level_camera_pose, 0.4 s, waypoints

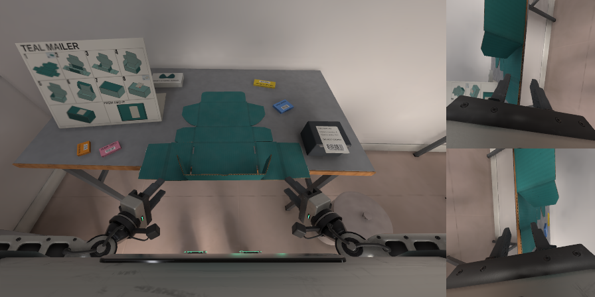R 211 500 190, -35 41 84, -16 -91 38, 42. L -201 503 186, 33 41 85, -14 91 -39, 42. Base. Head 0 56. Camera 521, 0 83 56, 100 0 0
R553625297465541584484409538042 L450626296533541585486591461042 B500500500 E500500

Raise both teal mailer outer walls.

R551628297464513592495401512039 L451629296534513593495599488039
